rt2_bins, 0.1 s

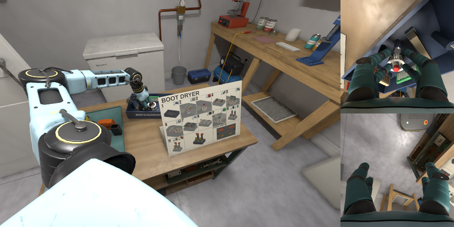R 382 -260 313, 0 0 -100, 0 100 0, 112, tips 19 -66 131, 19 66 131, -19 66 131, -19 -66 131. L 416 533 71, 18 0 -98, -2 100 -1, 23, tips 19 20 131, 19 -19 131, -19 -19 131, -19 19 131. Base. Head 42 48. Camera 111 54 606, 49 45 -75, 67 -74 0

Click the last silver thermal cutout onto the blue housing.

0 128 128 128 128 128 128 0 128 128 128 128 128 128 128 128 128 128 128 128 127 128 136 129 129 122 202 128 128 128 128 128 128 128 128 128 128 128 128 128 128 128 128 128
